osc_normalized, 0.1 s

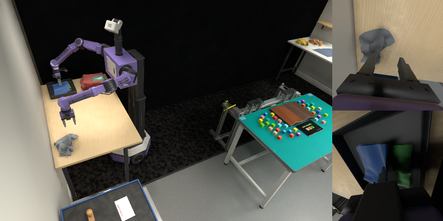R 511 -474 848, 5 37 -93, -11 -92 -37, 6. L 610 289 981, 0 0 -100, -99 12 0, 60. Base. Camera 761 1651 2219, -47 -60 -65, -83 56 8

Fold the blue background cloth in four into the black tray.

[0.000, 0.000, 0.000, 0.000, 0.000, 0.000, 0.57, 0.000, 0.000, 0.000, 0.000, 0.000, 0.000, -0.28, 0.000, 0.000, 0.000]
